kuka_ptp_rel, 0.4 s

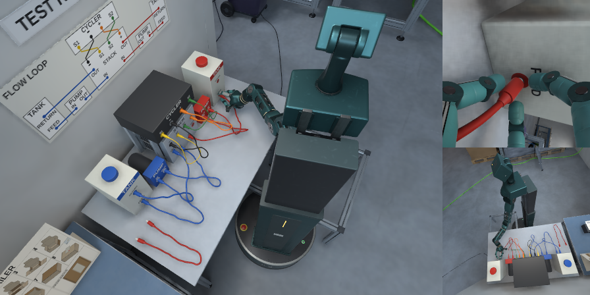R joints -35 24 65 35 -73 -16, 481 442 864, 40 84 -36, 61 5 79, 30, tips 0 -23 153, 21 12 153, -20 12 152. Torso joints 705. Base. Camera -508 115 2055, 47 18 -86, 25 -97 -6

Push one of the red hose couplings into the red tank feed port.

PTP_REL {A1 -0.16, A2 -0.96, A3 0.88, A4 -0.08, A5 0.50, A6 0.21}
GRIP(30.0)
SET_index({index_x 0.0, index_y -1.0, index_z 0.7})
